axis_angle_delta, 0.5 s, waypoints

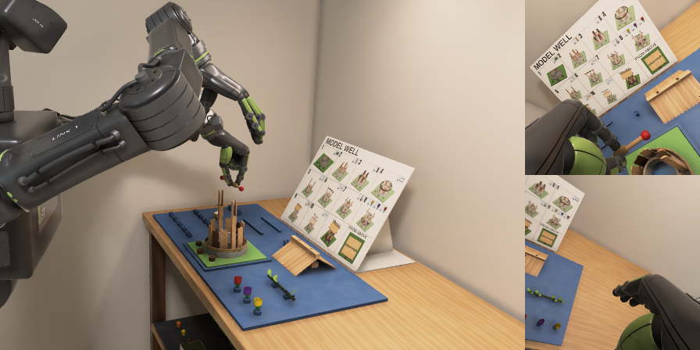R 426 9 393, 0 0 -100, 100 0 0, 96, tips 15 -12 123, 21 106 124, 4 106 125, -13 107 122, -28 104 102. L 481 348 208, 0 2 -100, -95 -33 0, 0, tips 16 -37 124, 16 -58 126, 6 -44 68, -10 -41 60, -22 -40 55. Base. Camera 330 -1023 601, 16 95 -26, 99 -15 4

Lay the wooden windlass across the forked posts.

right position: 0.0 0.0 -0.1; thumb: 0.0 0.0 0.0
left position: -1.1 -1.8 -1.3; rotation: 0.17 0.20 -0.97 1.1; thumb: 0.0 -0.4 -0.1; index: 0.1 0.5 -0.2; middle: 0.0 0.0 0.2; ring: 0.0 0.0 0.2; little: 0.1 0.0 0.1
base: 0.0 0.0 0.0
